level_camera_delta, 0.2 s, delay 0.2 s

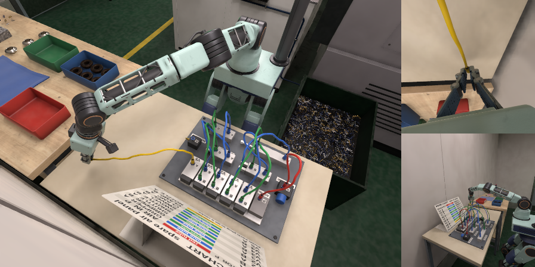R -361 699 381, -36 93 4, -18 -3 -98, 11. Base. Camera 1651, 3 82 57, 100 -4 0

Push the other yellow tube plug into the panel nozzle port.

R526490512496503487489
